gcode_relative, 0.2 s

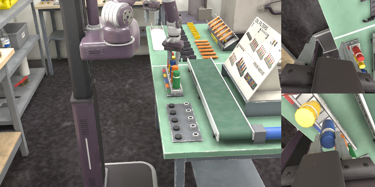R 336 128 979, 0 -1 -100, 88 -48 0, 33. L 244 477 1111, 0 0 -100, 84 -55 0, 57. Base. Camera 112 -1519 1683, 2 88 -47, 100 -4 -4

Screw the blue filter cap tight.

T1 G91 G1 X1.0 Y-0.2 Z-0.3 A0.1 B0.1 C-24.2 S0.3
